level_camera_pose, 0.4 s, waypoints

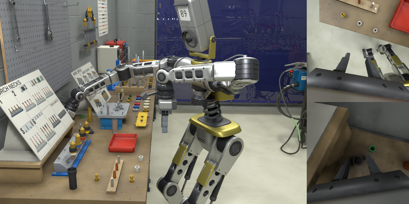R -501 600 1479, -49 82 -29, -51 0 86, 48. L 48 436 1102, 0 100 0, -1 0 100, 47. Base. Camera 618, 0 29 96, 100 -1 0
R375650620451582471449500586048 L512609526500600500499500600047 B500500500

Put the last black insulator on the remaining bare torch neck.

R375649620451582471449500586020
